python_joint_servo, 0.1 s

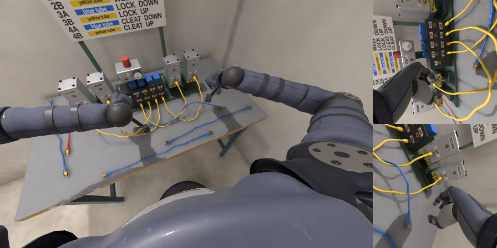R joints 51 64 -60 122 32 -74 30, 532 -307 148, 17 -40 -90, 94 34 3, 16, tips 15 25 124, 15 68 125, 6 44 75, -10 40 66, -21 39 59. L joints 89 35 -109 121 25 -91 48, 535 163 159, 36 64 -68, -86 51 3, 14, tips 15 -27 124, 15 -68 125, 6 -43 74, -10 -40 66, -22 -39 60. Torso joints 755. Base. Camera 116 -21 602, 50 -16 -85, -30 -95 0
right.servo_j([0.896, 1.111, -1.043, 2.123, 0.562, -1.286, 0.518])
right.gripper.move(0.016)
right.move_thumb(0.015, 0.025, 0.124)
right.move_index(0.015, 0.068, 0.125)
right.move_middle(0.006, 0.044, 0.075)
right.move_ring(-0.010, 0.040, 0.066)
right.move_little(-0.021, 0.039, 0.059)
left.servo_j([1.557, 0.606, -1.900, 2.119, 0.435, -1.586, 0.839])
left.gripper.move(0.014)
left.move_thumb(0.015, -0.027, 0.124)
left.move_index(0.015, -0.068, 0.125)
left.move_middle(0.006, -0.043, 0.074)
left.move_ring(-0.010, -0.040, 0.066)
left.move_little(-0.022, -0.039, 0.060)
torso.move(0.755)
base.move(0.000, 0.000, 0.000)

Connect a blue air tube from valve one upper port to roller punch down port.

right.servo_j([0.893, 1.098, -1.034, 2.106, 0.558, -1.367, 0.602])
left.servo_j([1.561, 0.491, -1.924, 2.055, 0.479, -1.686, 0.935])
left.move_thumb(0.016, -0.027, 0.124)
left.move_index(0.015, -0.067, 0.125)
left.move_middle(0.006, -0.044, 0.074)
torso.move(0.750)
